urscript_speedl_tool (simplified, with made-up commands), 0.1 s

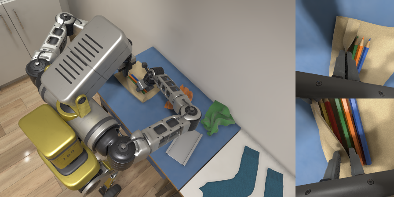R 61 957 648, -32 93 18, 77 14 63, 20. L -26 924 719, 3 100 -4, 77 0 63, 2. Base. Camera 1789, 9 85 52, 99 -11 0

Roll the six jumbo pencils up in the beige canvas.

right: speedl(in_tool([0.000, -0.005, -0.002, 0.00, 0.00, 0.00]), a=5)
right: rq_move(215)
left: speedl(in_tool([0.000, 0.000, 0.000, 0.00, 0.00, 0.00]), a=5)
left: rq_move(254)
set_base([0.000, 0.000, 0.00])
